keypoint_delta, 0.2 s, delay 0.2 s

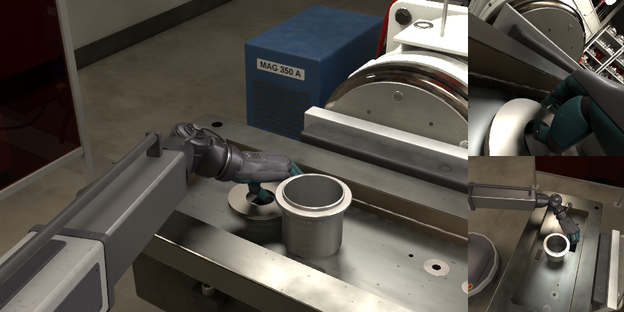R 68 700 1032, 38 92 10, 90 -39 21, 21, tips 17 30 121, 22 66 123, 4 65 122, -12 59 119, -27 61 108. Camera 704, -2 51 86, 100 4 0

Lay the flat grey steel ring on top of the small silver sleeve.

R501486502511495503484507496t502528488i499475493m501490496r501495498l500499500
